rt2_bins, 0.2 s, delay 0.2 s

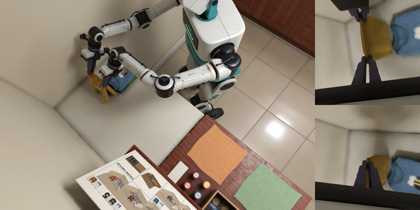R 729 -94 204, 51 23 -83, -72 -41 -56, 8. L 664 18 204, 58 9 -81, -72 -41 -56, 8. Base. Camera 417 652 1348, 0 -34 -94, -95 31 -11

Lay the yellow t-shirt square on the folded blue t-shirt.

0 120 123 126 128 128 128 239 120 123 126 128 128 128 238 128 128 128
